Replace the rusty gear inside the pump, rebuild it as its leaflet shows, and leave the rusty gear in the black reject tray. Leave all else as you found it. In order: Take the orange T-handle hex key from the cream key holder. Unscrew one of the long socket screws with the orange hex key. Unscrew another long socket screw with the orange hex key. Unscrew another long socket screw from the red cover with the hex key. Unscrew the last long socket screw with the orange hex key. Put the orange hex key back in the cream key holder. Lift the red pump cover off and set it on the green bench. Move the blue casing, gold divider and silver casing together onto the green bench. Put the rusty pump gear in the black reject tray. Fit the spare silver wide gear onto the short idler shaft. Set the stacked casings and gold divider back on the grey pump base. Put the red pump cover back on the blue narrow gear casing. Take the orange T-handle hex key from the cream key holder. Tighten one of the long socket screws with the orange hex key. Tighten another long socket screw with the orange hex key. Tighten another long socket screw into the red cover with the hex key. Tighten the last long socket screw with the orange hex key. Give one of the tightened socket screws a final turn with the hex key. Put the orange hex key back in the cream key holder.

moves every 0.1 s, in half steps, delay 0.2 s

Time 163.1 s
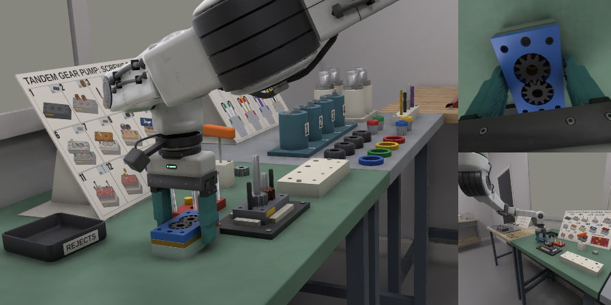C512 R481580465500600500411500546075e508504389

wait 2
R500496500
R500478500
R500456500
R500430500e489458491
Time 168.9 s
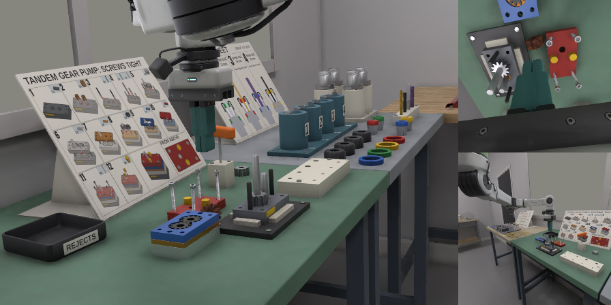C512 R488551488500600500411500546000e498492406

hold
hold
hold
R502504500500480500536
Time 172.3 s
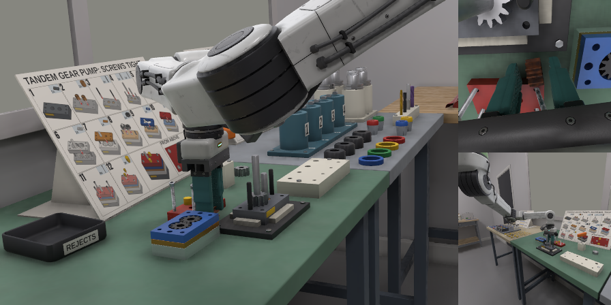C512 R489579489500600500467500406036e507516408

hold
R500500500498500500464
hold
hold
hold
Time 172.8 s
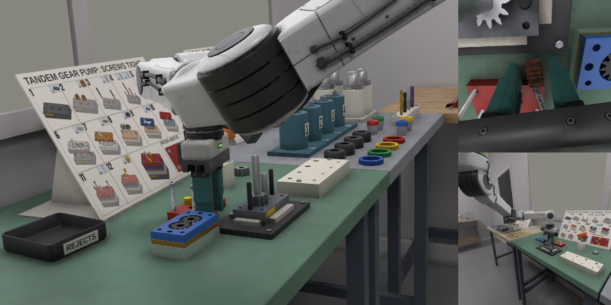C512 R489579489500600499467500406036e507516408

hold
hold
R502496500
R506478499
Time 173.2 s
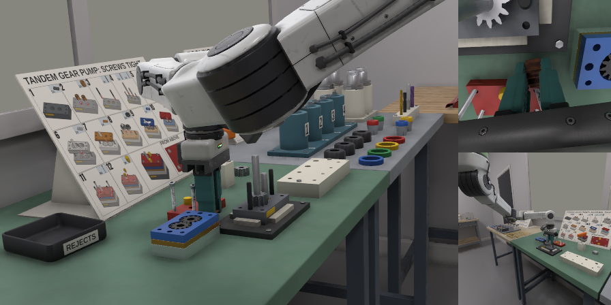C512 R489579488500600499467499406018e507516408

R508456497
R506430497
R502412500
R494412499500498500500e480456498
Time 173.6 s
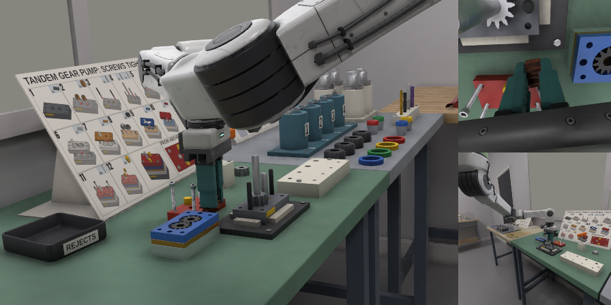C512 R490571488500600500467500406018e506513407

R481426496500496500500e482456498
R452454487500492500500e488468497
R424480483500486500500e492478497
R403494477500482500500e492482501
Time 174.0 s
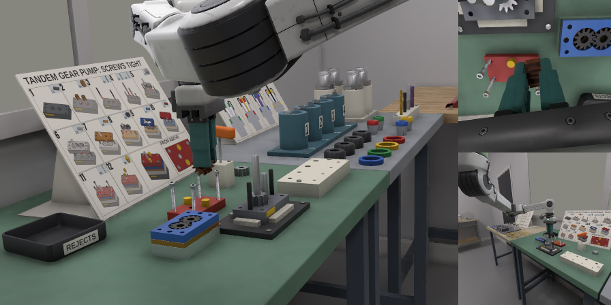C512 R487556487500600500469500405018e503506407

R394498474500482500500e491482509
R392502472500482502500e491480511
R392506474500482502500e490480519
R392510474500480502500e489482529
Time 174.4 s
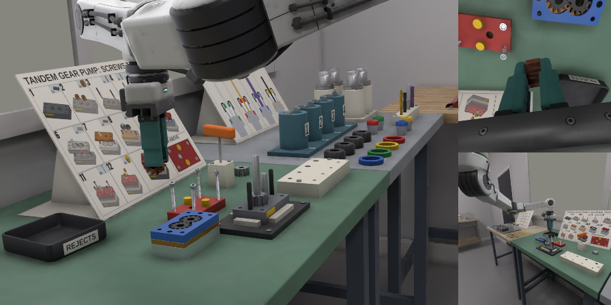C512 R466555482501600500482500402018e501502407

R392514474500480502500e488482540
R397514476500482502500e488480550
R405514477500484502500e488478558
R425510480500488502500
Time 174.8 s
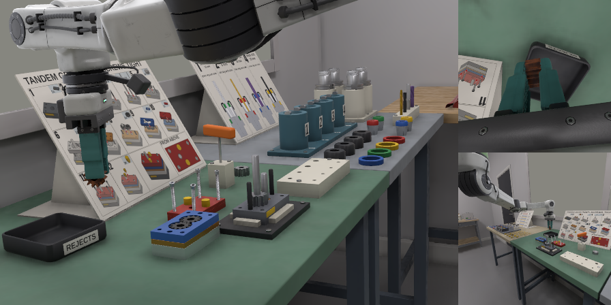C512 R441558476501600500497500400018e498496417

R450508488498492502500
R475506495
R492500499500498502500
hold
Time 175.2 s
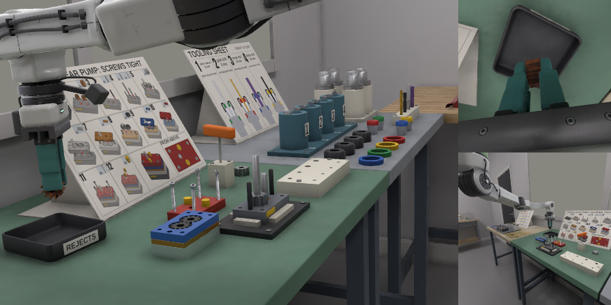C512 R429560473501600499504499400018e496493427

hold
hold
hold
R500524500e499516506
R498548502
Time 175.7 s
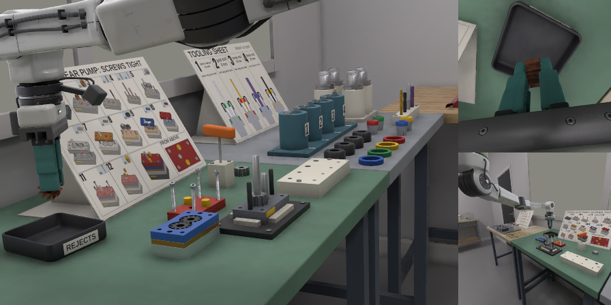C512 R429560473500600500504500400018e496493426

R500568502
R500570502
R500562500
R500538500
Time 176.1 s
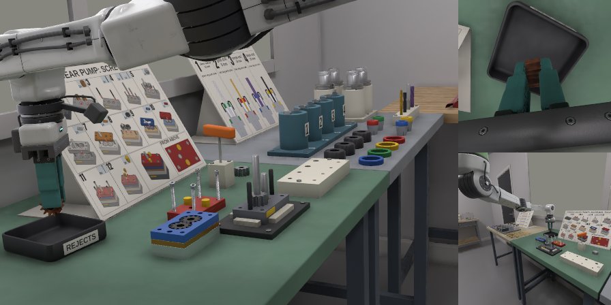C512 R429571473500600500504500400018e498499431

R500516498
R500504500
hold
hold
